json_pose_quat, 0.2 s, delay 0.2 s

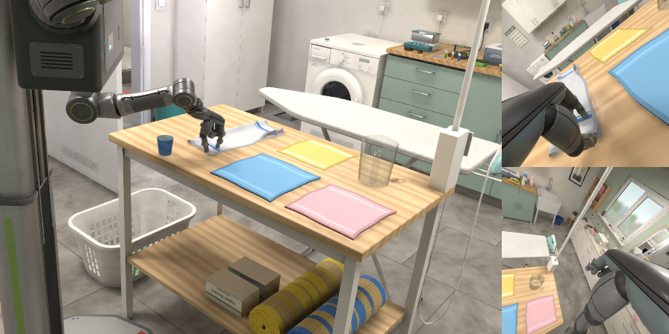R 708 69 1697, 0 0 -100, 100 0 0, 114, tips 18 -13 147, 25 124 148, 5 125 149, -15 125 145, -33 123 122. L 405 435 886, 4 3 -100, -73 -68 -5, 20, tips 18 -28 148, 18 -81 149, 8 -52 86, -12 -48 77, -25 -47 70. Camera 369 -1371 1618, 9 91 -41, 100 -7 7
{"right": {"position": [0.708, 0.069, 1.697], "rotation": [0.000, -0.707, -0.707, 0.002], "gripper": 0.114, "thumb": [0.018, -0.013, 0.147], "index": [0.025, 0.124, 0.148], "middle": [0.005, 0.125, 0.149], "ring": [-0.015, 0.125, 0.145], "little": [-0.033, 0.123, 0.122]}, "left": {"position": [0.405, 0.435, 0.886], "rotation": [0.022, -0.918, 0.397, -0.010], "gripper": 0.020, "thumb": [0.018, -0.028, 0.148], "index": [0.018, -0.081, 0.149], "middle": [0.008, -0.052, 0.086], "ring": [-0.012, -0.048, 0.077], "little": [-0.025, -0.047, 0.070]}}

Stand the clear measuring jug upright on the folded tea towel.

{"right": {"position": [0.707, 0.069, 1.697]}, "left": {"position": [0.416, 0.440, 0.933], "rotation": [0.022, -0.912, 0.409, -0.011], "gripper": 0.021, "thumb": [0.019, -0.028, 0.147], "index": [0.018, -0.083, 0.149], "middle": [0.008, -0.052, 0.087], "ring": [-0.012, -0.048, 0.079], "little": [-0.025, -0.047, 0.071]}}
